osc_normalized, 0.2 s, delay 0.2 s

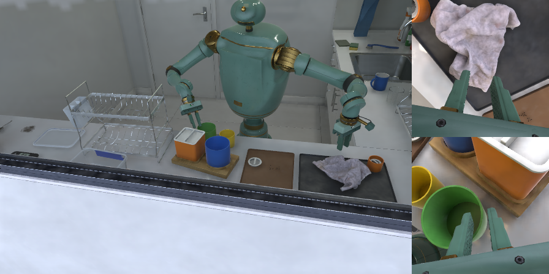R 426 -47 107, 22 58 -78, 94 -34 1, 22. L 207 624 164, 0 0 -100, 97 -26 0, 30. Base. Camera 1330 998 994, -55 -60 -57, -70 71 -7

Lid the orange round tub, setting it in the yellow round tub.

[-0.004, -0.013, 0.020, 0.000, 0.000, 0.000, 0.60, 0.000, 0.000, 0.000, 0.000, 0.000, 0.000, 0.45, 0.000, 0.000, 0.000]
